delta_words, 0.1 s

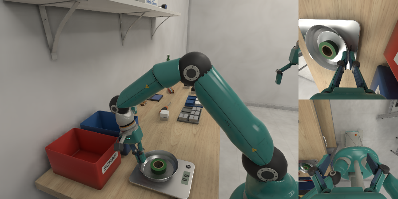R 548 220 608, 0 100 0, 93 0 -37, 96. L -48 473 514, 29 95 -12, -88 31 36, 5. Camera 522, -1 39 92, 100 3 0

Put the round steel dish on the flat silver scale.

R right 0 L up 1 tipaway 0 open 16
